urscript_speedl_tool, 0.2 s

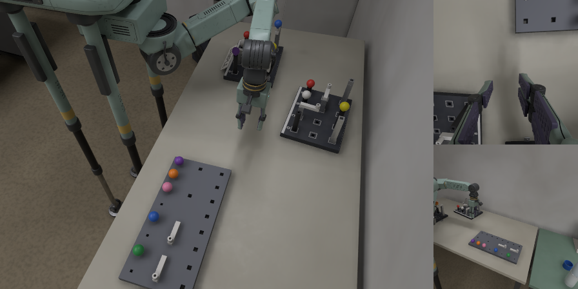R 94 733 676, 1 100 0, -94 1 33, 44. Base. Camera 876, -1 78 63, 100 1 0

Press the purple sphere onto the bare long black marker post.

speedl(in_tool([0.133, 0.187, 0.043, 0.01, 0.02, -0.04]), a=5)
rq_move(161)
set_base([0.000, 0.000, 0.00])
